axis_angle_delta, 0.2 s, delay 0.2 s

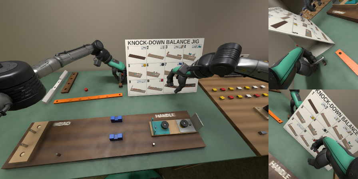R 451 -224 121, 0 1 -100, 98 20 0, 30, tips 15 24 124, 24 70 125, 7 69 125, -10 40 66, -21 39 59. L 628 35 40, 1 0 -100, -1 100 0, 5, tips 15 -37 123, 23 -57 125, 6 -57 125, -10 -42 56, -22 -41 51. Base. Head -5 38. Camera 145 -8 436, 69 -7 -72, -9 -100 1

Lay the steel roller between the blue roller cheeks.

right position: 0.0 0.0 0.0; gripper: 3.0; thumb: 0.0 0.0 0.0; index: 0.0 0.0 0.0; middle: 0.0 0.0 0.0; ring: 0.0 0.0 0.0; little: 0.0 0.0 0.0
left position: -0.2 0.0 0.3; gripper: 0.0; thumb: 0.1 -1.6 -0.6; index: -0.2 0.8 -0.3; middle: 0.0 0.7 -0.3; ring: 0.0 0.0 0.0; little: 0.1 0.0 0.1
